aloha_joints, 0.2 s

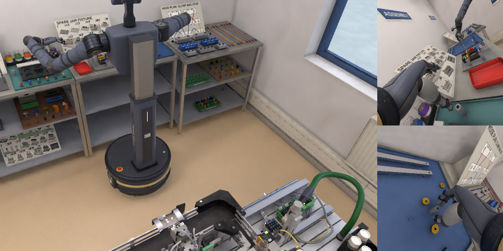R joints 87 63 -111 100 -137 69 -79, 553 -412 55, 0 0 -100, 70 -72 0, 28, tips 15 25 125, 24 68 126, 6 68 125, -10 40 66, -22 39 60. L joints 38 39 -6 63 102 -91 -76, 581 328 143, 15 -48 -86, -25 83 -50, 96, tips 15 12 123, 21 -106 124, 4 -106 125, -13 -107 122, -28 -104 102. Torso joints 731. Base. Camera -1597 701 1247, 61 -45 -65, -53 -84 8
[0.671, 0.688, -0.104, 1.099, 1.779, -1.594, -1.329, 1.00, 0.015, 0.012, 0.123, 0.021, -0.106, 0.124, 0.004, -0.106, 0.125, -0.013, -0.107, 0.122, -0.028, -0.104, 0.102, 1.514, 1.099, -1.941, 1.753, -2.384, 1.197, -1.383, 0.30, 0.015, 0.025, 0.125, 0.024, 0.068, 0.126, 0.006, 0.068, 0.125, -0.010, 0.040, 0.066, -0.022, 0.039, 0.060, 0.731, 0.000, 0.000, 0.000]

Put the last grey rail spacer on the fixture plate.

[0.671, 0.688, -0.104, 1.099, 1.779, -1.594, -1.329, 1.00, 0.015, 0.012, 0.123, 0.021, -0.106, 0.124, 0.004, -0.106, 0.125, -0.013, -0.107, 0.122, -0.028, -0.104, 0.102, 1.504, 1.096, -1.945, 1.749, -2.392, 1.189, -1.374, 0.30, 0.015, 0.025, 0.125, 0.023, 0.068, 0.125, 0.006, 0.068, 0.125, -0.010, 0.040, 0.066, -0.021, 0.039, 0.060, 0.731, 0.000, 0.000, 0.000]
